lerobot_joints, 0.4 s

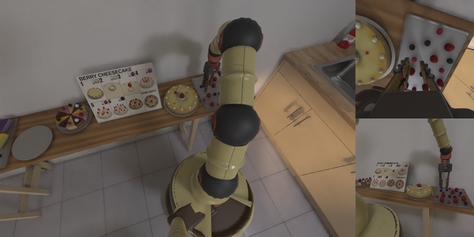R joints 36 28 28 77 0 46 -41, 555 -378 74, 0 0 -100, 10 -100 0, 31. Torso joints 250. Base. Camera 36 152 865, 43 -24 -87, -49 -87 0
{"j1.pos": 35.8, "j2.pos": 27.6, "j3.pos": 28.5, "j4.pos": 77.5, "j5.pos": 0.1, "j6.pos": 46.2, "j7.pos": -41.5, "grip.pos": 23, "t1.pos": 250.3, "forward.pos": 0.0, "left.pos": 0.0, "turn_left.pos": 0.0}

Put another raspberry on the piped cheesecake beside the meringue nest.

{"j1.pos": 35.8, "j2.pos": 28.4, "j3.pos": 29.1, "j4.pos": 77.4, "j5.pos": -0.1, "j6.pos": 44.8, "j7.pos": -41.2, "grip.pos": 23, "t1.pos": 250.3, "forward.pos": -0.1, "left.pos": -0.2, "turn_left.pos": 0.0}
